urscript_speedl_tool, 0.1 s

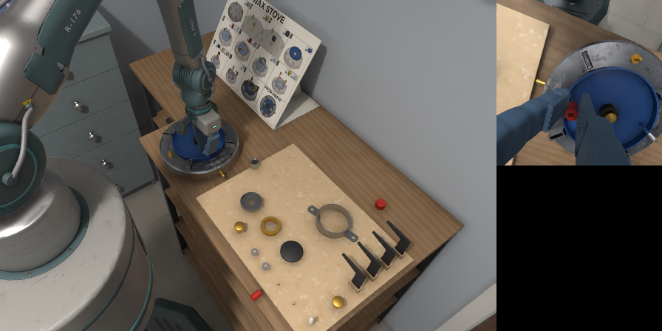R -124 810 709, 0 100 0, -63 0 78, 14. Camera 893, 0 78 62, 100 1 0

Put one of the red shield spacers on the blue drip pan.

speedl(in_tool([-0.005, -0.006, 0.011, 0.00, 0.00, 0.00]), a=5)
rq_move(225)
